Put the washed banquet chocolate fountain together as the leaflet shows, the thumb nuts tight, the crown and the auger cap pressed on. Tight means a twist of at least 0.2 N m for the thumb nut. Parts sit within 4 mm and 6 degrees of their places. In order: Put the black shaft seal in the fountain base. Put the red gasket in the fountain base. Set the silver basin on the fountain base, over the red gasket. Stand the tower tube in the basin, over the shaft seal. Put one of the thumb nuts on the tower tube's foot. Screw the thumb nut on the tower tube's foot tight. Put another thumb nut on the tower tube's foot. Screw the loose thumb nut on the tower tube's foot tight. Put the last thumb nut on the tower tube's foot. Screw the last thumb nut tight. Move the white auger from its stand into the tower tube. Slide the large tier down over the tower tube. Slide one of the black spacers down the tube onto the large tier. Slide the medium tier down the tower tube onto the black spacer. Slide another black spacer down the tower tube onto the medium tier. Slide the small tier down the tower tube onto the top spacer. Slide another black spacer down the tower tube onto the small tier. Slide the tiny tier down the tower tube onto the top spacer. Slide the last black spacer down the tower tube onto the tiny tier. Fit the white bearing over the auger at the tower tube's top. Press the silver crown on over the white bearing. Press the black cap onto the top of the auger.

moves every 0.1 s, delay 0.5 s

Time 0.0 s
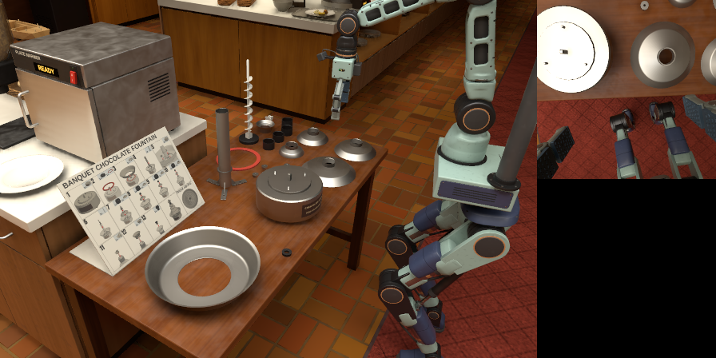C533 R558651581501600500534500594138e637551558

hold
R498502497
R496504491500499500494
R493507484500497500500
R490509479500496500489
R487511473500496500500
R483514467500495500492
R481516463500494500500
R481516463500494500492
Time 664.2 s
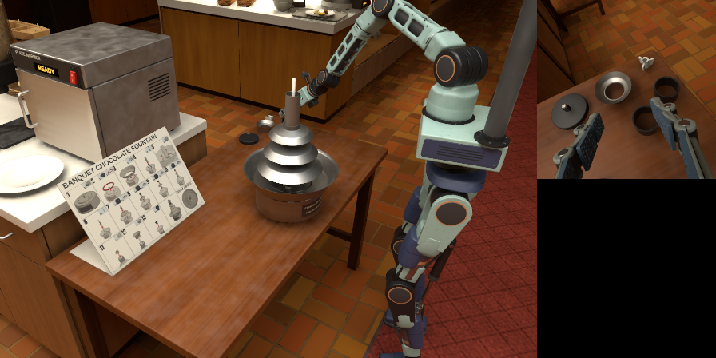C533 R523704693453571552574501567067e596584629

R500509500
R500504499
hold
R500500500
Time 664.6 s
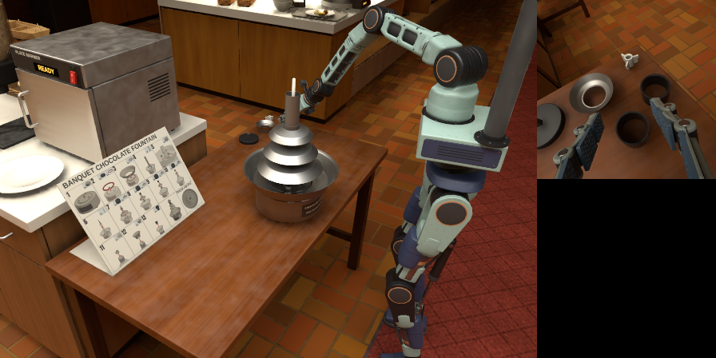C533 R522714699457572555579501561067e592594629

hold
hold
hold
R500501500500500500496
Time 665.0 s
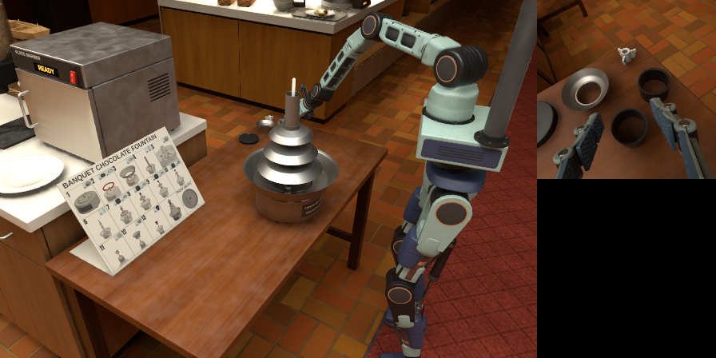C533 R522718699457572555579501561067e592596629

R500504500
R500506499
R499506499
R499506499
R500506499
R500506499
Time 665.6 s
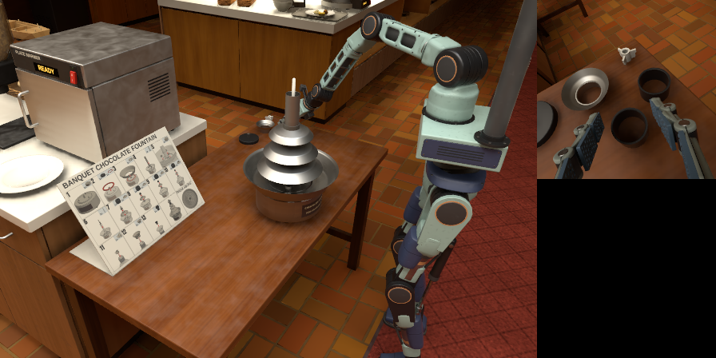C533 R522718699457571555579501561063e592597629

R500505500
R500506500
R500506500
R500506499
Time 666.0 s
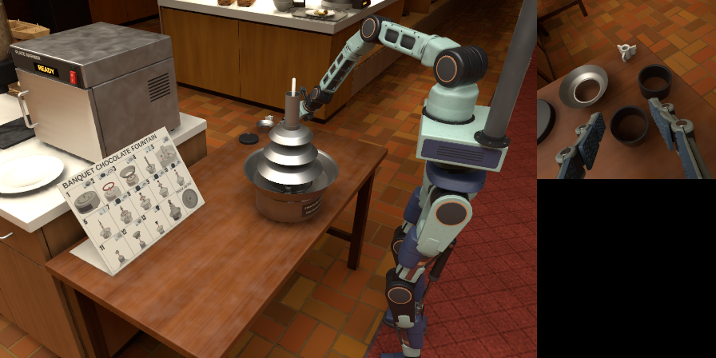C533 R522721699457572555579501561063e592599629

R500506500
R500505500
hold
hold
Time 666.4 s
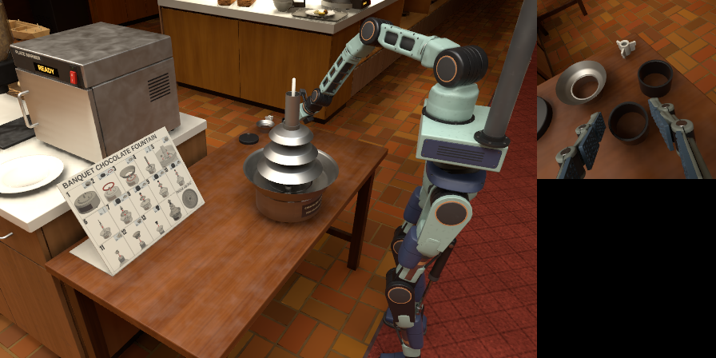C533 R522723699457572555579501561063e591602629

hold
R500500500500500500475
hold
hold
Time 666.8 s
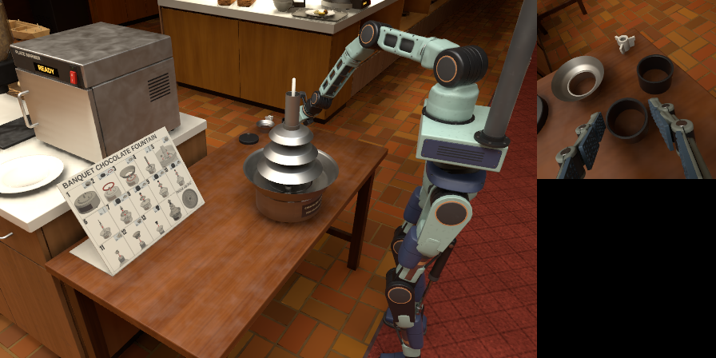C533 R522726699457571555579501561063e591604629

hold
hold
hold
hold
hold
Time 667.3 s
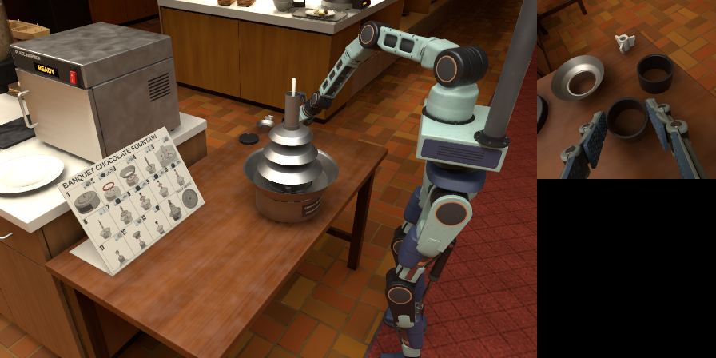C533 R522726699457571555579501561050e591604629

R500498500
R500496500
R500494500
R500492500
R500489501
R500487500
R500484500
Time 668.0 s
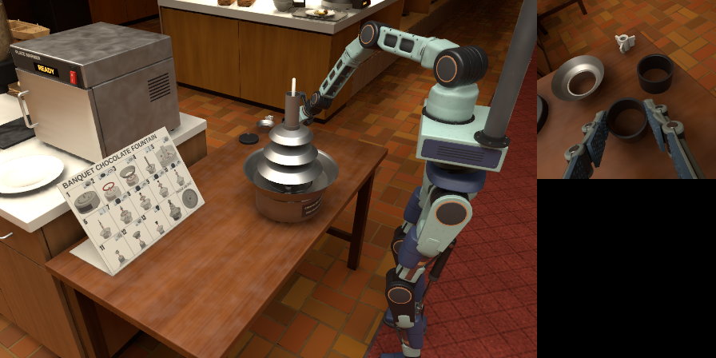C533 R522725698457571555579501561049e591603629

R500481499
R499479495500499500500
R499476491500497500500
R499473487500495500500
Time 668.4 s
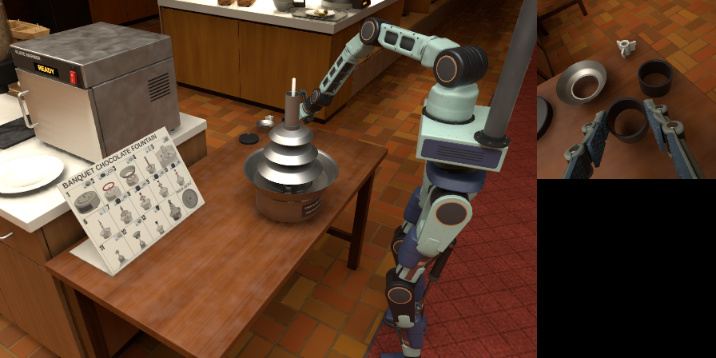C533 R522721699457571555579501561049e592599629

R499471482500493500500
R497469477500492500500
R497468474500491500500
R497468472499491500500
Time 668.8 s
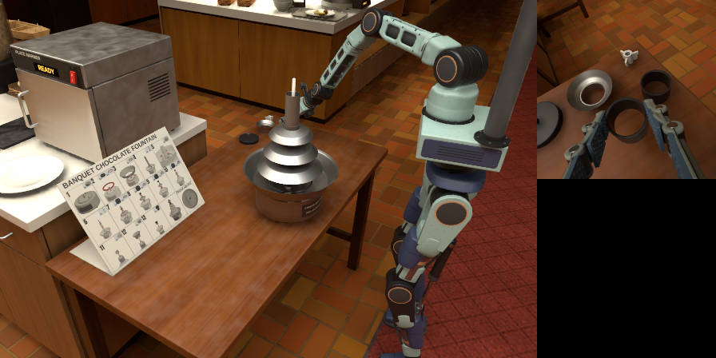C533 R522713697456571555578501562049e592589628

R498467472499490500500
R497467473500490500500
R497467473500490500500
R497467472499490500500
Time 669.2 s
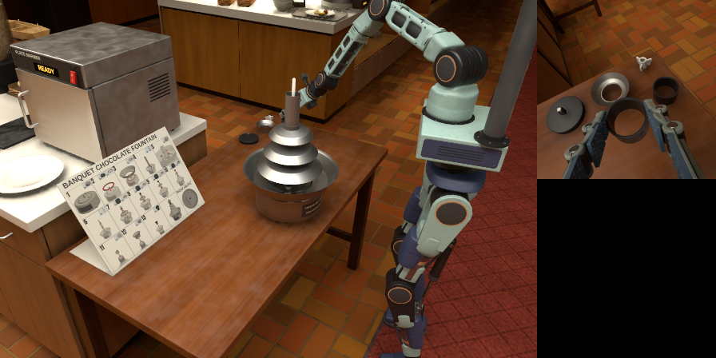C533 R521699688451571550572500570049e598575627

R497467472499490500500
R497467472500490500500
R496467472500490500500
R497467472500491500500
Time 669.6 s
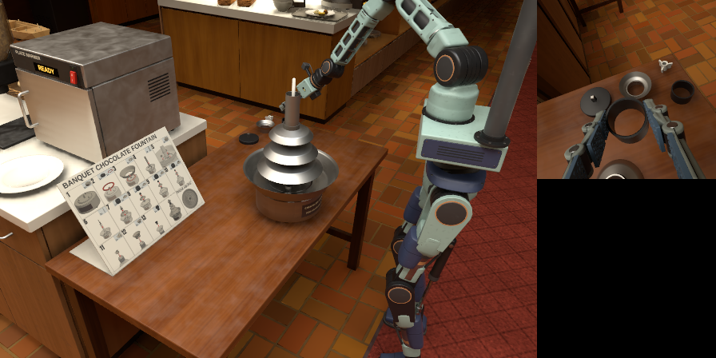C533 R520685676444571543561500579049e605562624

R498467473499491501500
R497467472499490501500
R497467473500490500500
R497467472500490500500
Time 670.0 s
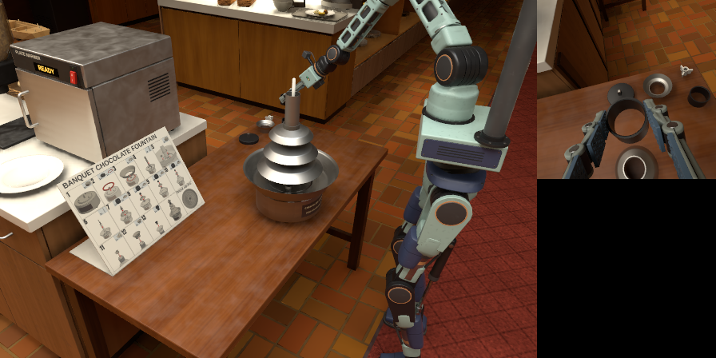C533 R519670664439571534549500587049e612550619

R497468472499490500500
R498469472499490500500
R498469471500489501500
R499470469500488501500
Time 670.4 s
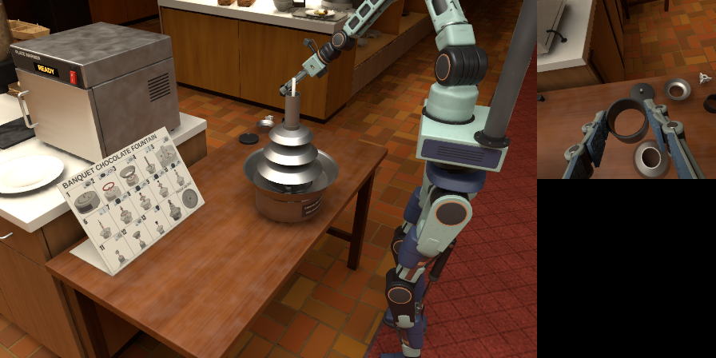C533 R519656652435571525536501593049e621540613

R499471469499487501500
R500473467499486500500
R501474466499485500500
R501475466499485501500e521505503
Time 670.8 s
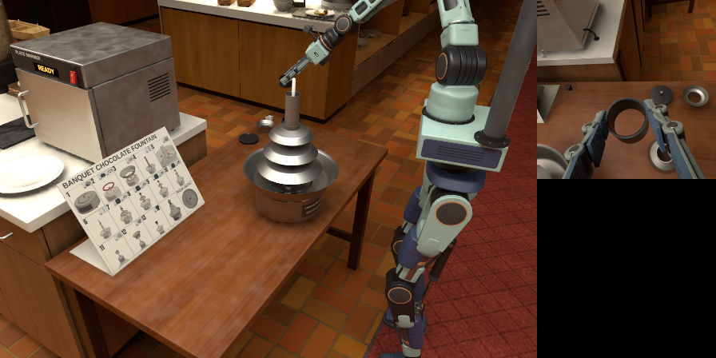C533 R518642639432572515522500597049e630535608

R501475465499484501500
R500476464499484501500
R500475464499484501500
R501475464499484501500
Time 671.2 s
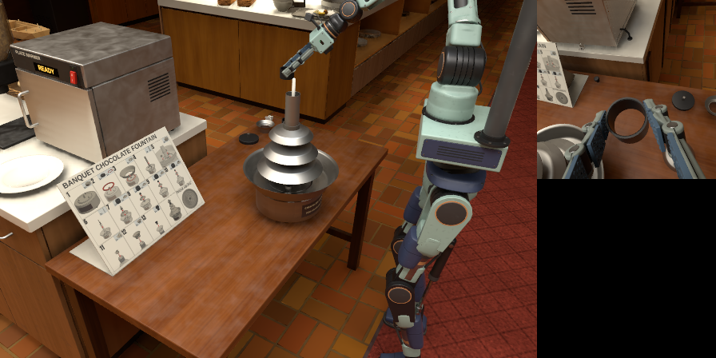C533 R518630625431572502503500600049e641534607

R501476464499484500500
R501477464499485500500
R501479464499486500500
R501482465500489501500
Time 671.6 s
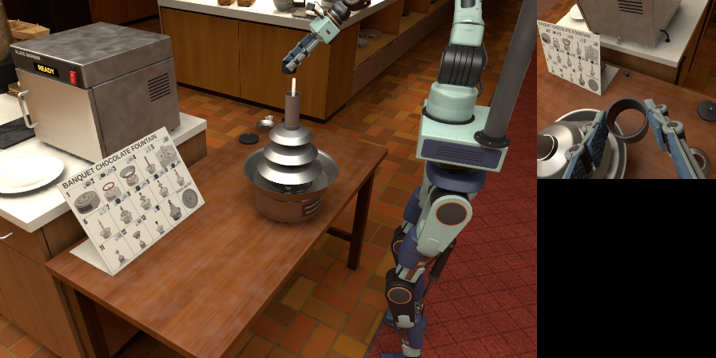C533 R519619609432572486480500598049e647535607

R501486466500491501500
R501491467499493500500
R500495467499495500500
R500499468
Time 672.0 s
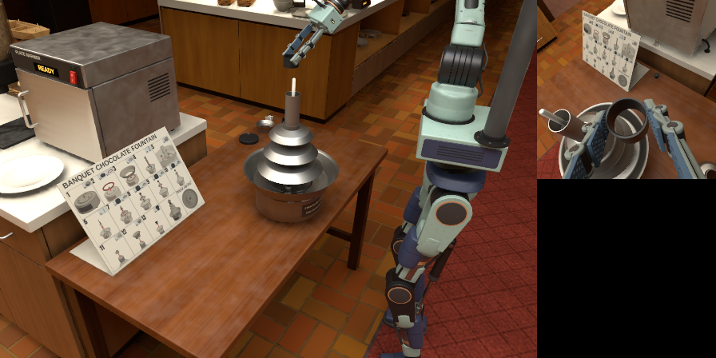C533 R520609593437572470458501591049e648537609

R500501470
R500503473
R500506478
R500509484
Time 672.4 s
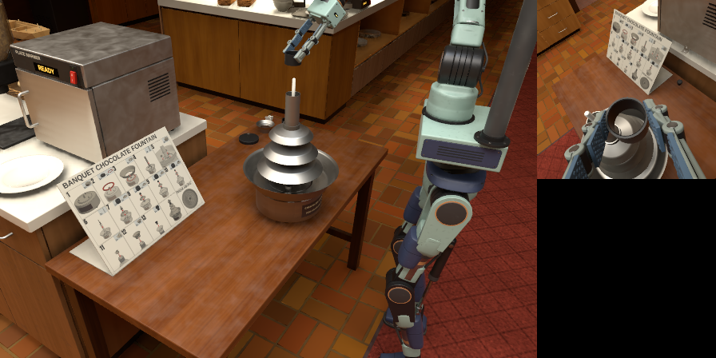C533 R520603579441571463448501585049e647535607

R501512488
R500514493
R500516497
R500517500
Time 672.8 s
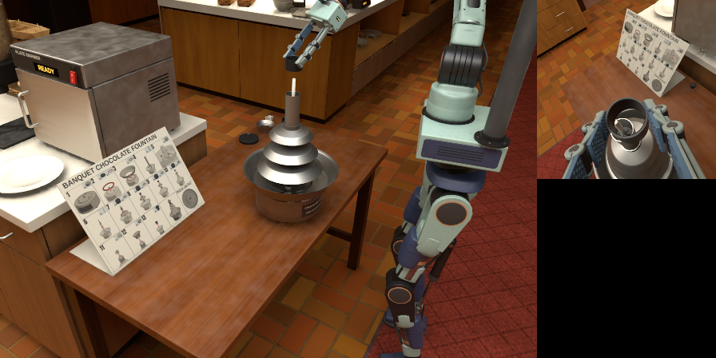C533 R520604566441571462447500585049e645532603

R500516500
R501515500
R501513501
R500509500
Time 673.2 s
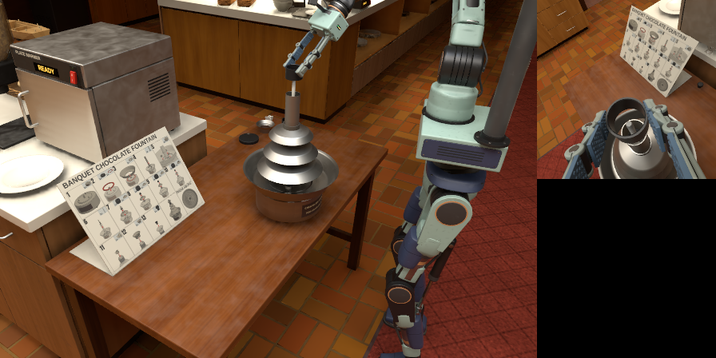C533 R520610562441571462447501585049e642532604

R500506500
R500503500
hold
hold
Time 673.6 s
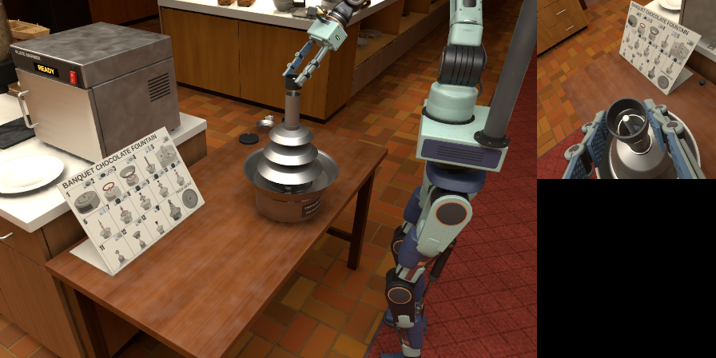C533 R520617562441571462446501584049e640533606

hold
hold
R500501500
R500502500
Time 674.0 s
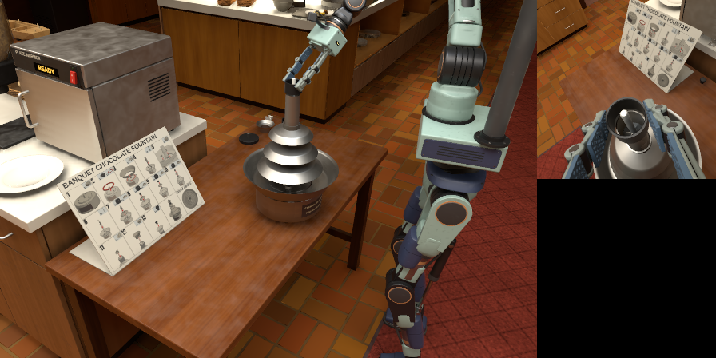C533 R520619562441571462447501585049e639533606

R499503499
R499504499
R500504500
R501504500
R501505500
R500505500
R499504500
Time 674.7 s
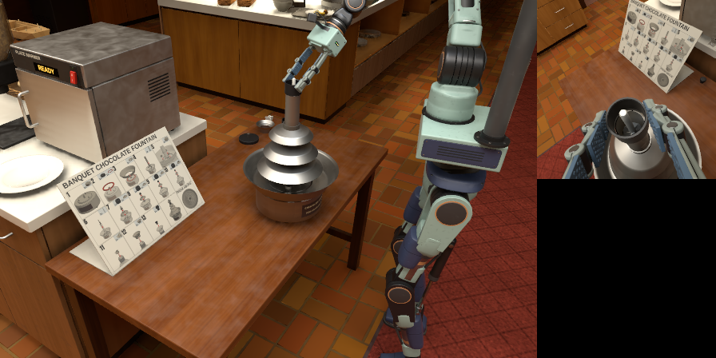C533 R520620562441571462447501585049e638533606

R500504500
R500504500
R500504500
R500504501
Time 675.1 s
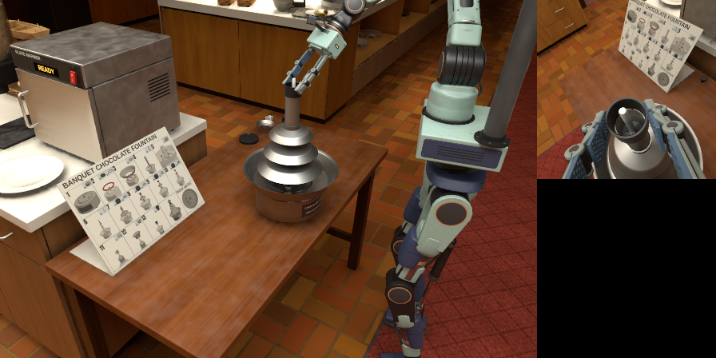C533 R520622562441571462447501585049e637534607

R500504500
R500504500
R500504500
R500504500
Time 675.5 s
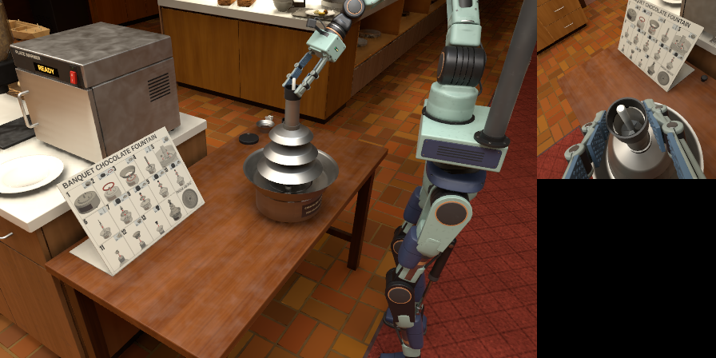C533 R520624562441571462447501585049e636534607

R500504500
hold
R500501500
hold
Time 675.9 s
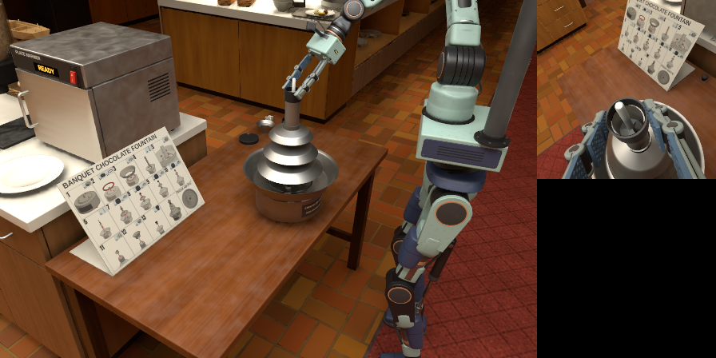C533 R520626562441571462447501585049e636535608

hold
hold
R501502500
R501505500
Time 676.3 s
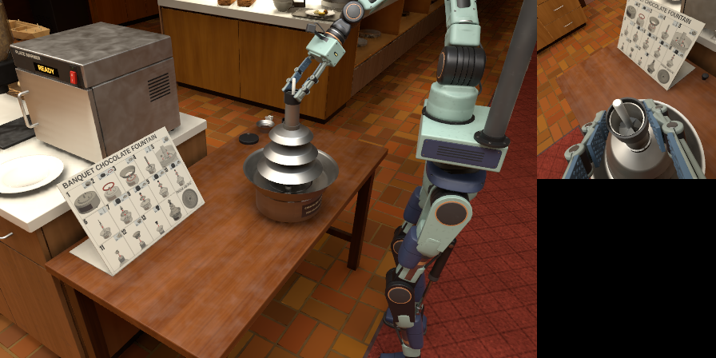C533 R520627562441571462447501585049e635535608

R500506500
R500506500
R500506500
R500506500
R500506500
R500505500
